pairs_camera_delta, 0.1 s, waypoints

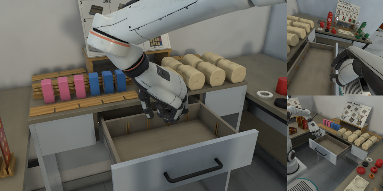R 44 53 695, -9 71 70, 100 5 8, 25, tips 21 43 177, 33 90 178, 9 90 178, -14 57 94, -30 55 85. Base. Camera 583, -1 -90 -44

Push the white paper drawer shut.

position x=+17 y=+9 z=-5 rotation rx=-1.2 ry=+6.3 rz=+5.4 grip=+1 thumb thumb_x=+0 thumb_y=+0 thumb_z=+0 index index_x=+0 index_y=+0 index_z=+0 middle middle_x=+0 middle_y=+0 middle_z=+0 little little_x=+0 little_y=+1 little_z=+0 | base forward=-1 left=+0 turn_left=+0.0
